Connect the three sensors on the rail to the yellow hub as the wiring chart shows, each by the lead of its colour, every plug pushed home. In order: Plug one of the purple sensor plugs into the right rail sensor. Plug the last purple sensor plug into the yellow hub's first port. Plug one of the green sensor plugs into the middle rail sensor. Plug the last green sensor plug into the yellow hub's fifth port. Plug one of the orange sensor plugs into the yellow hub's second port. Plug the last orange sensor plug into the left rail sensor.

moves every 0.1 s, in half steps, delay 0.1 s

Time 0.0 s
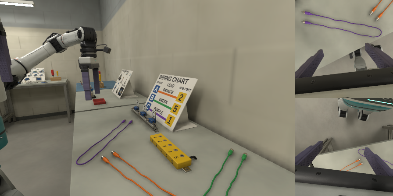C513 R400512346500600500497500600128e384459273 L433539435500600499503499400128e375475483

hold
B500500505
B500500518
L500500502 B500500535
B500500550
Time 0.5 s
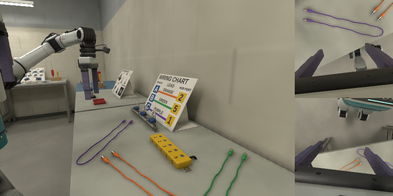C513 R401512348500600500493500600128e386459275 L430539438500600499507499400128e372475484

B500500560
R499500502 L498500501 B500500565
B500500563
B500500555
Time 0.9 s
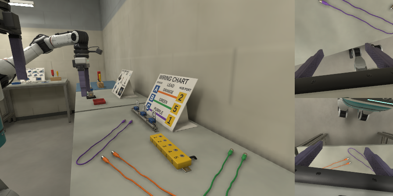C513 R403512362500600500475500597128e401459286 L415539456500600499525499403128e351475490

B500500543
L503500499 B500500528
R501500498 B501500512
L502500497 B505500509
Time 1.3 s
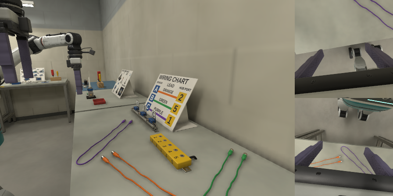C513 R403512371500600500464500593128e411459297 L404539466500600499536499407128e334475493

L502500497 B514500520
B523501537
L501502506 B532502550
L499502504 B538502560
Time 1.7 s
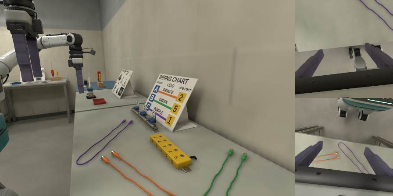C513 R409512380500600500457500590128e420459304 L403539474500600499543499410128e331475495

B542502567
B544503571
R499500501 L499500501 B545503572
B544503570
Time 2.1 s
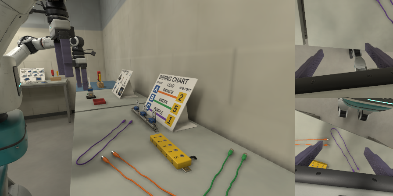C513 R420512401500600500442500581128e447459332 L398539493500600499558499419128e322475501

B540502564
B534502555
B527501544
B519501531
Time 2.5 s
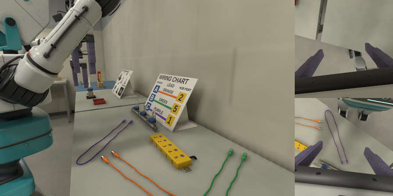C513 R428512429500600500426500567128e467459364 L386539514500600499574499433128e312475505

L502500499 B510500517
R501500497 L503498498
hold
hold
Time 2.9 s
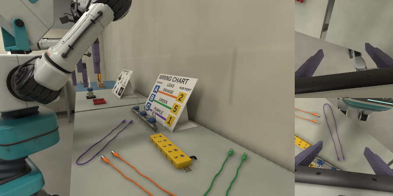C513 R429512435500600500423500564128e472459375 L384539518500600499577499436128e309475506

R500500500
hold
hold
L499500498
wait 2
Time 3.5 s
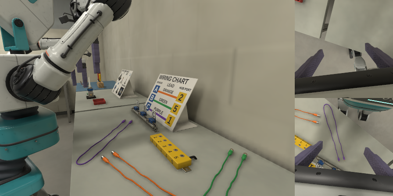C513 R429512434500600500423500564128e472459374 L384539518500600499577499436128e309475506

hold
E492500
E469499
E436497
E403496
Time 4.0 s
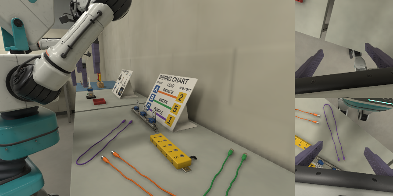C513 R429512434500600500423500564128e472459374 L384539518500600499577499436128e309475506

E382495
E376495
E387495
E415496
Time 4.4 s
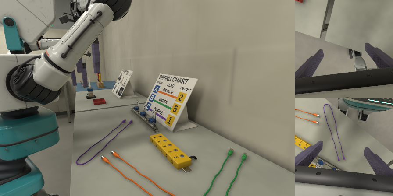C513 R429512434500600500423500564128e472459374 L384539518500600499577499436128e309475506

E450498
hold
hold
hold
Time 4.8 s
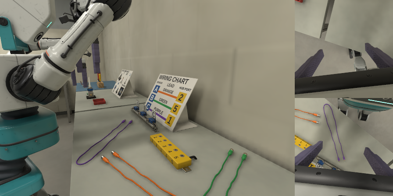C513 R429512434500600500423500564128e472459374 L384539518500600499577499436128e309475506

hold
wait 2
R511512513503496497460
R526528529505492495460
R537552542508490494460
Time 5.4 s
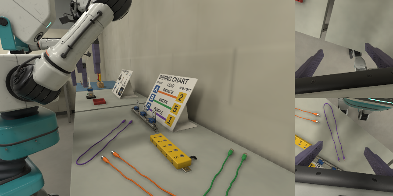C513 R430513435501600501422500563128e473460375 L384539518500600499577499436128e309475506

R543572550510488494500e523528514
R546580555510488494500e523530514
R546576555510490494460
R548576557512490493460
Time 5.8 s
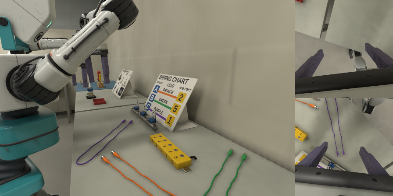C513 R438527446505600507417500556089e477466379 L384539518500600499577499436128e309475506

R548576557512490493464
R550576556510490494500
R552576556510490494500e518536517
R555576559512490495500e517536516
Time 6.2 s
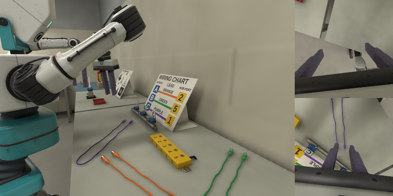C513 R449544458508599514413500549033e482474384 L384539518500600499577499436128e309475506

R555576561512488495500e516540520
R552576563512488495500
R549574562514488495500
R547572559516488494500
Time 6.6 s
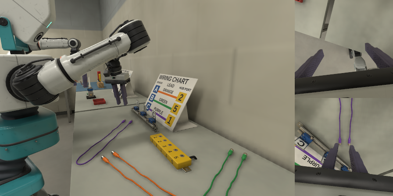C513 R460561471510597522409500542033e486483389 L384539518500600499577499436128e309475506

R543570552516488494500
R530562536512488495500
R516548520507492498500
R506526508504496499500
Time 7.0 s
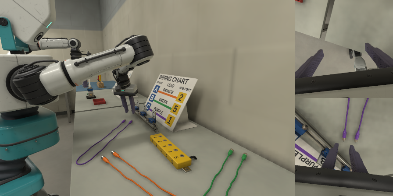C513 R469577481511594532406500533033e488493392 L384539518500600499577499436128e309475506

R501508502
hold
hold
R500502498
R499506496
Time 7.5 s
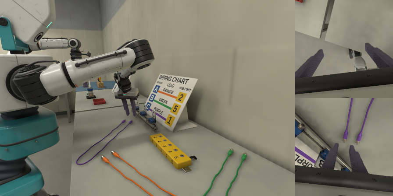C513 R470580482511594534405500531033e489495392 L384539518500600499577499436128e309475506

R498508493
R498508493
R498508493
R498510493500502500500e500498498
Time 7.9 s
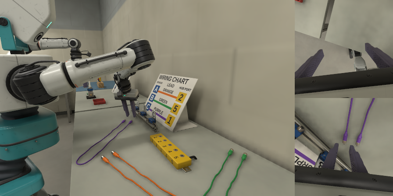C513 R469581481511594534405500531033e489496392 L384539518500600499577499436128e309475506

R498510493e500498500
R497510495e500498500
R497510495
R497510495
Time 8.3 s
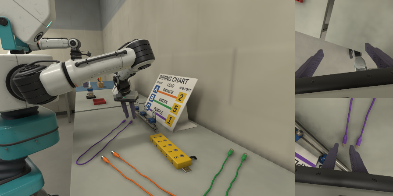C513 R469584480511594534405500532033e489496392 L384539518500600499577499436128e309475506

R499510496
R499510496
R499510496
R499510496
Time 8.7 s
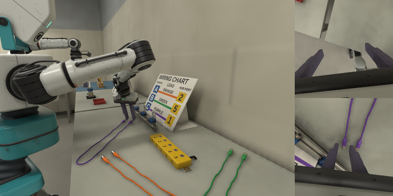C513 R468586479511593534405500532033e489496392 L384539518500600499577499436128e309475506

R499510496
R499510498
R499510498
R499512498
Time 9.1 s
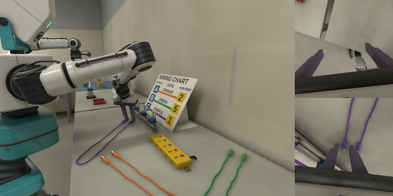C513 R468588478511594534405500532033e490497391 L384539518500600499577499436128e309475506

R500510498
R500510500
R500508500
hold
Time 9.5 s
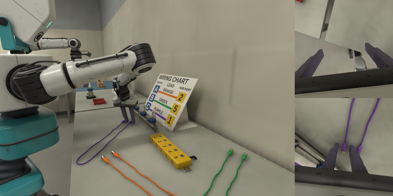C513 R468590478511593534405500532034e490498392 L384539518500600499577499436128e309475506

R500500500
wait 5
R500500498500500500466
hold
hold
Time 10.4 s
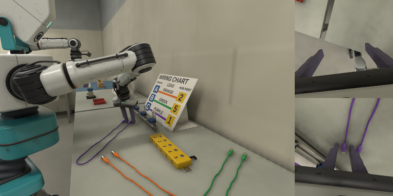C513 R468590478511594534405500532033e490498392 L384539518500600499577499436128e309475506

hold
hold
hold
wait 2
R500476500500504500500
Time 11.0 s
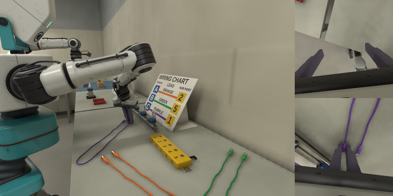C513 R468590478511594534405500532013e490498391 L384539518500600499577499436128e309475506

R503454497500510500500
R514456487500520500500
R524472477500528500500
R532486469500532500500
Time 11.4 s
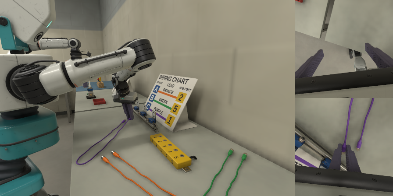C513 R469583476514593533408500540013e490495390 L384539518500600499577499436128e309475506

R532498465498534500500
R520500470498536500500
R508496477498536500500
R503488478498534500500
